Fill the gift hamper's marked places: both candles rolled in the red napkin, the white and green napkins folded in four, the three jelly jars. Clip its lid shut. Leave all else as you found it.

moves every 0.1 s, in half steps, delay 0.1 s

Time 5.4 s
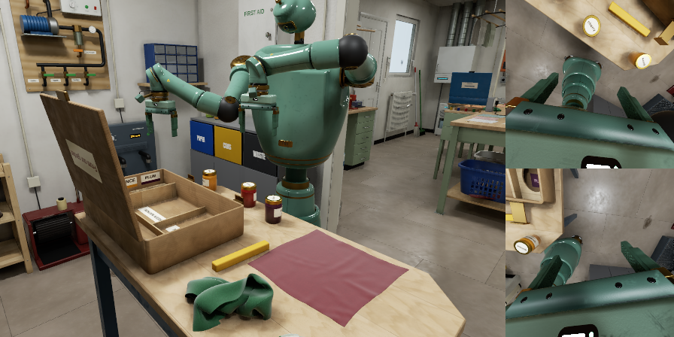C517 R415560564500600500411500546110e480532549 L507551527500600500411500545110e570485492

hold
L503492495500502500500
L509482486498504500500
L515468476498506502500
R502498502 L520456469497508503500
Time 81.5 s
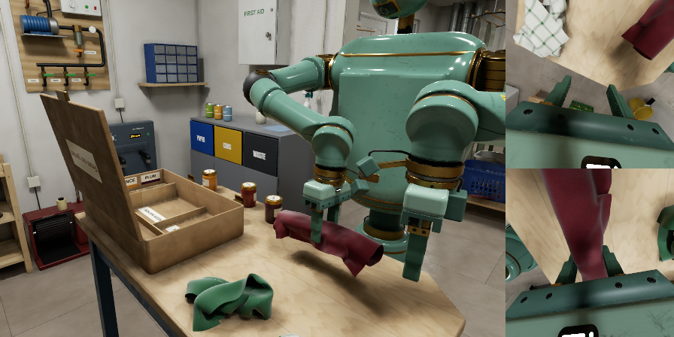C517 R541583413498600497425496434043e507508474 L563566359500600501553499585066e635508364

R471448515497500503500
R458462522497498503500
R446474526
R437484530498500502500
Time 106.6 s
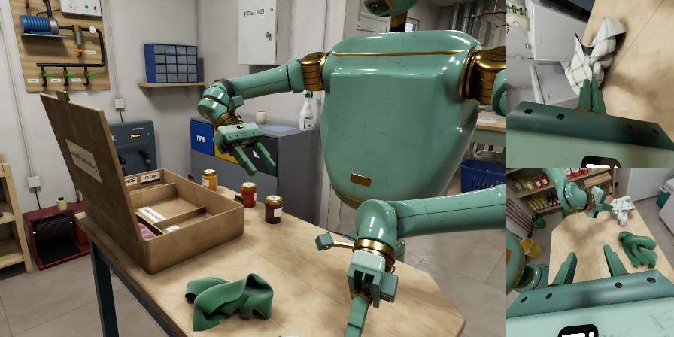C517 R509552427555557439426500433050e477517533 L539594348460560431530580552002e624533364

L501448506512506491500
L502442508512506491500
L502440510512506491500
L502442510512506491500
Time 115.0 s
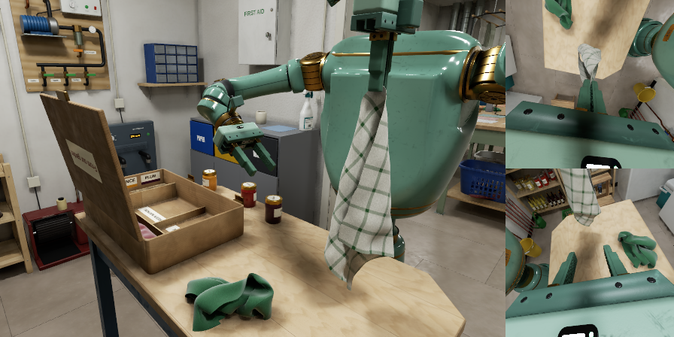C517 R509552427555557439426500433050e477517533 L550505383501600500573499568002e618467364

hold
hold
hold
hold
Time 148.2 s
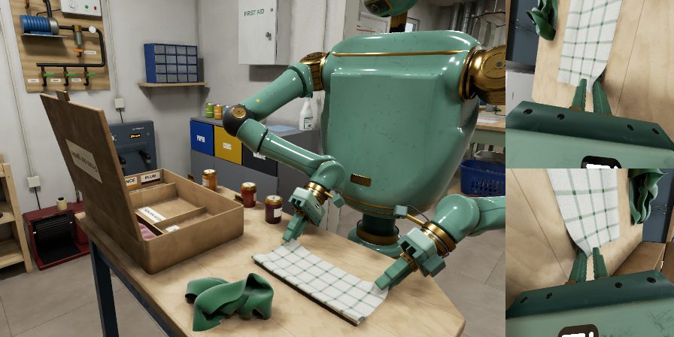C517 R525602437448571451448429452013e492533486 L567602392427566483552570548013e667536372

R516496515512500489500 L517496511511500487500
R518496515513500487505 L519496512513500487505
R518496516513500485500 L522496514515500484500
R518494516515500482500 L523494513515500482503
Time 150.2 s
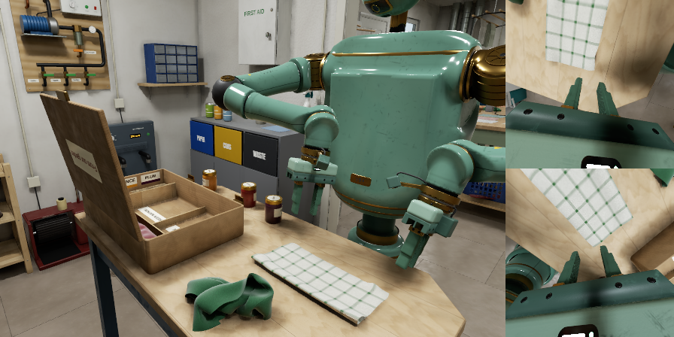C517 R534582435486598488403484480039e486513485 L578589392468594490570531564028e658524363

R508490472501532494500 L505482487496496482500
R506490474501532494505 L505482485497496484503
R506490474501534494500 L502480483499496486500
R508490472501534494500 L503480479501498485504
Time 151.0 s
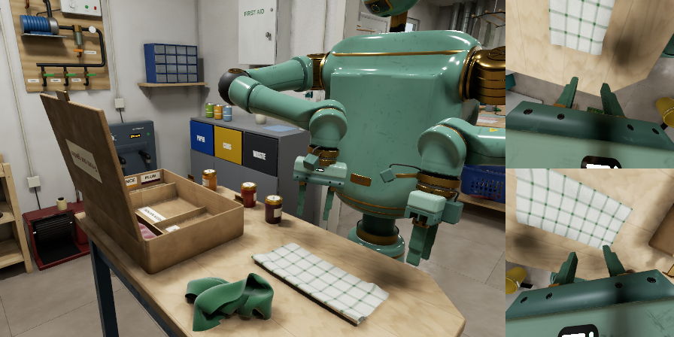C517 R537578424491600496404493528048e491508475 L580581384488599489572516567042e651519359

R508488472499532494500 L499478461506500492500
R508490472499532494505 L499478461506500492504
R508490472501534494500 L499478461506500492500
R508490472501534494500 L499478461506500492500
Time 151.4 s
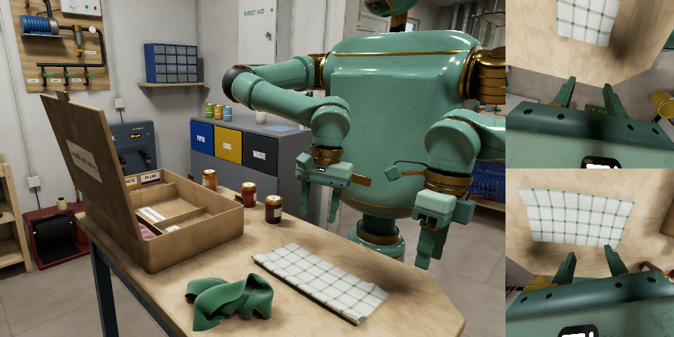C517 R539576418495600498414497550053e494506471 L580577377493600494573509568050e652515359

R506490474501530496500 L500482463506500492503
R507492476501526496500 L501482469505500495504
R504494481499522496500 L501486475503500495500
R505494487499516496505 L500488482
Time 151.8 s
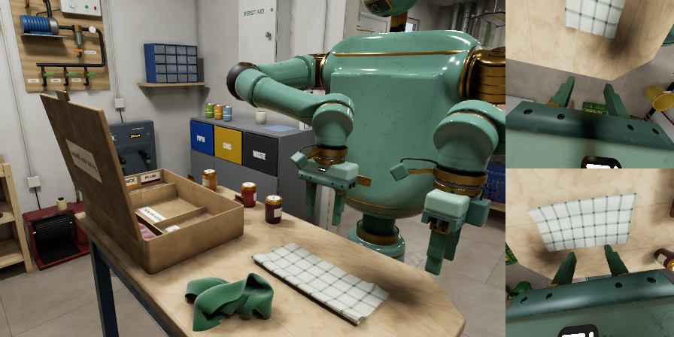C517 R540574412498600500427499568053e497504467 L580573369498600499573502568054e652512358

R503496493500508498500 L500494490502500498500
R500498500500504500497
R500500502
hold
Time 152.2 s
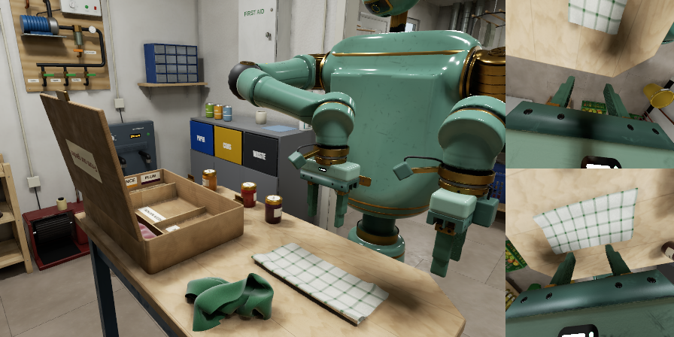C517 R541573410500600500433500574055e498504466 L580571366500600500573500568054e652511358

hold
hold
R498510498
R498522498500500500503
R495536497
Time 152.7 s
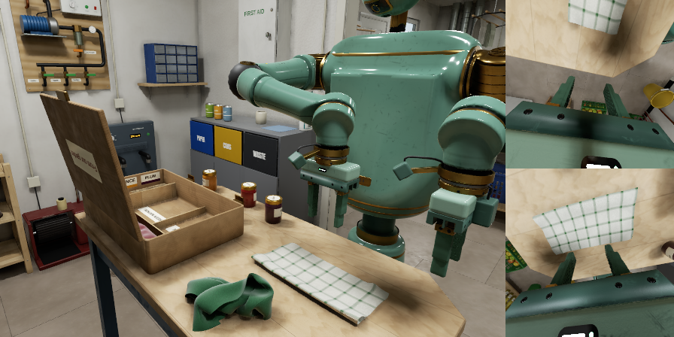C517 R541574410500600500433500574055e498504466 L580571366500600500573500568054e652511358

R495546495500498500496
R494554493
R494558493
R492560492
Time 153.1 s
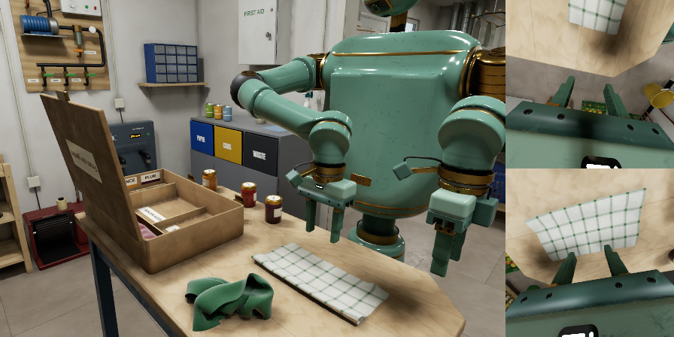C517 R539585409500600500432500573052e500513466 L580571366500600500573500568054e652511358

R490560492
R492556494
R495548495498500500503
R497538495
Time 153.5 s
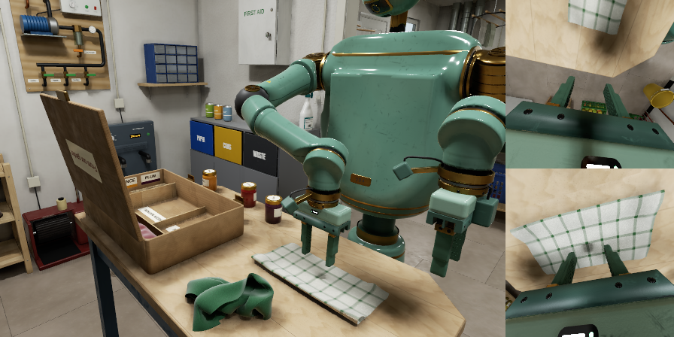C517 R538596407500600500432499573052e502519466 L580571366500600500573500568054e652511358

R497530497500500500495
R498516498
hold
hold
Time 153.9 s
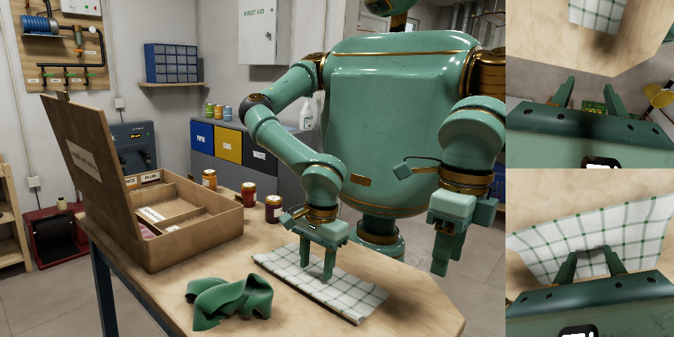C517 R537603406500600500432500573050e504524466 L580571366500600500573500568054e652511358

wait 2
R500500500
R500504500
R500506500
R500506502
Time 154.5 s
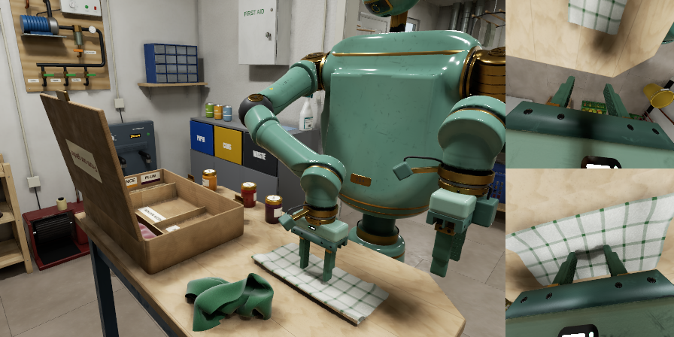C517 R537603406500600500432500573050e505524466 L580571366500600500573500568054e652511358

R500506502
R500506500
R500506500
R500506500
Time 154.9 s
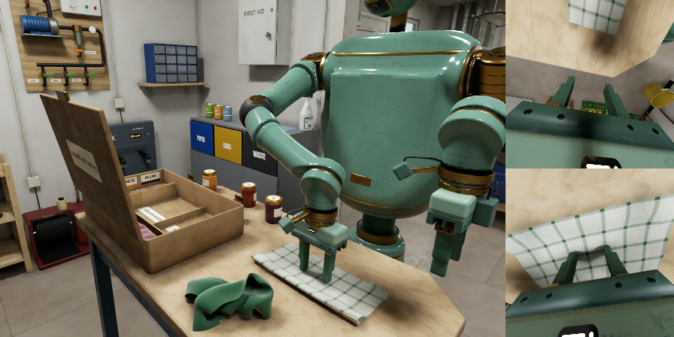C517 R537605406500600500432500573050e505525466 L580571366500600500573500568054e652511358

R500506500
R502506502
R502506502498500500495
hold
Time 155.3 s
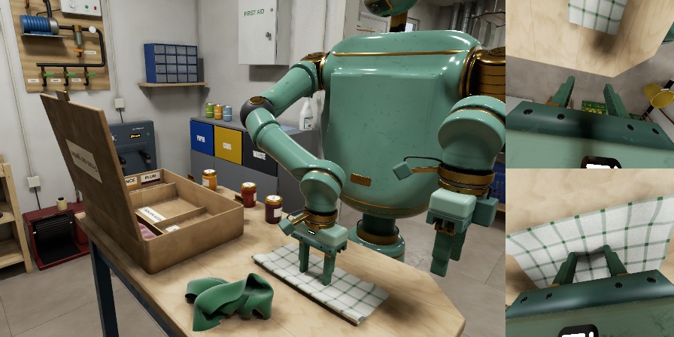C517 R537606406499600499432500573049e505526466 L580571366500600500573500568054e652511358

hold
hold
R500506502502500498494
hold
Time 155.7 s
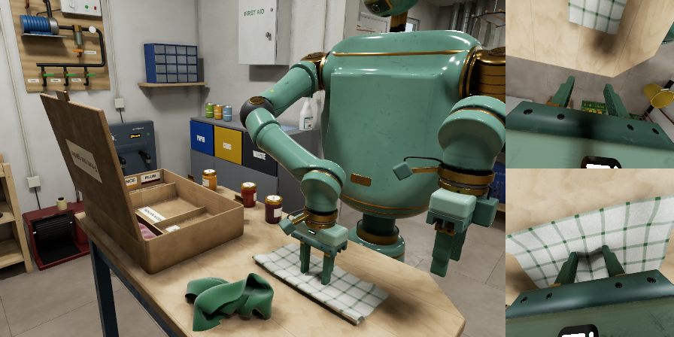C517 R537606406499600499432500573040e505526466 L580571366500600500573500568054e652511358

hold
hold
R500504502500500500495
hold
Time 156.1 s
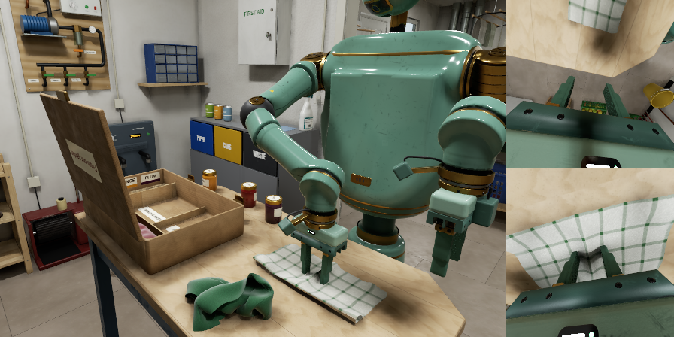C517 R537606406500600500432500573035e505526466 L580571366500600500573500568054e652511358

hold
R500506502
R500506502500500500495
hold
R500506502500500500497
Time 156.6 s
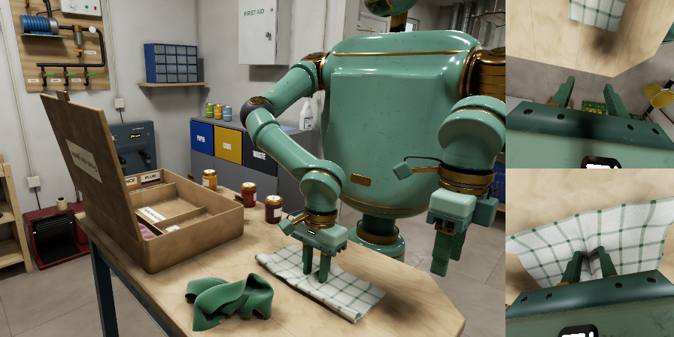C517 R537606406500600500432500573031e505526466 L580571366500600500573500568054e652511358

hold
R500506502500500500497
hold
R500504502500502500497
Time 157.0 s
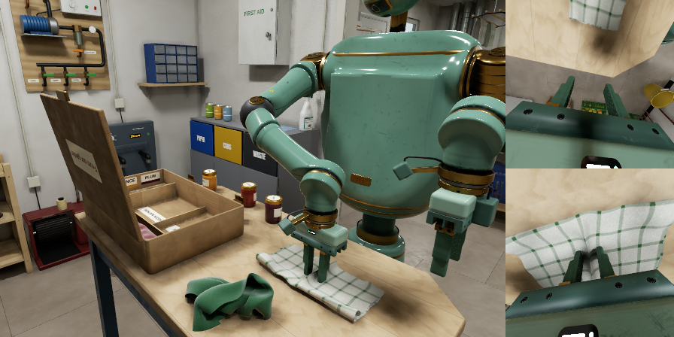C517 R537606406500600500432500573026e505526466 L580571366500600500573500568054e652511358

hold
R500506502500500498497
hold
R500506502500500500497
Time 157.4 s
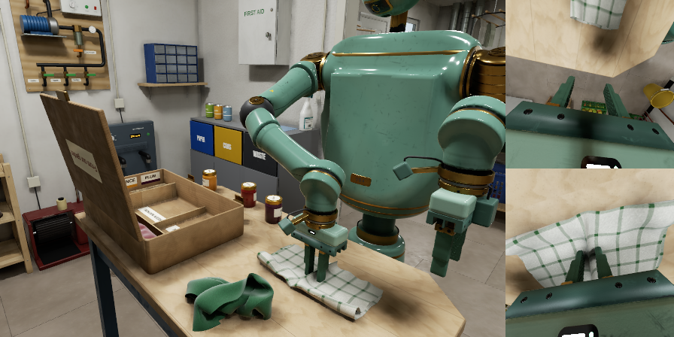C517 R537606406500600499432500573021e505526466 L580571366500600500573500568054e652511358

hold
R500506500500500500497
hold
R500504502500500500497
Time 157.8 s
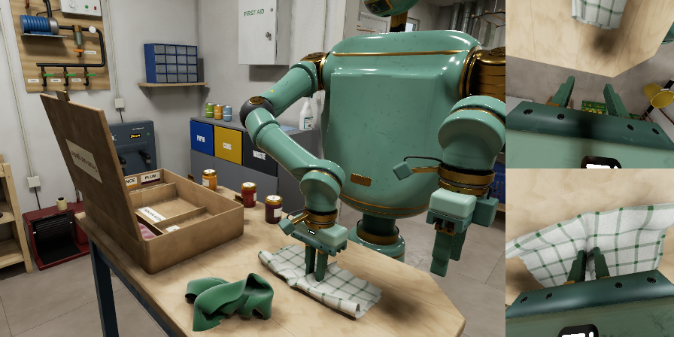C517 R537606406500600499432500573016e505526466 L580571366500600500573500568054e652511358

hold
R500506500500500500497
hold
R500506502500500500497
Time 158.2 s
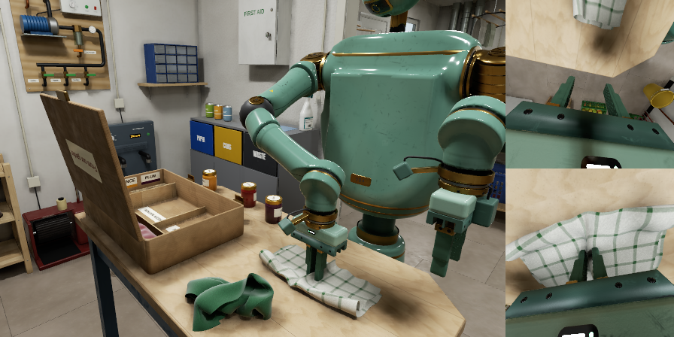C517 R537606406500600499432500573011e505526466 L580571366500600500573500568054e652511358

hold
R500506502500502498497
hold
R500504502500500500500
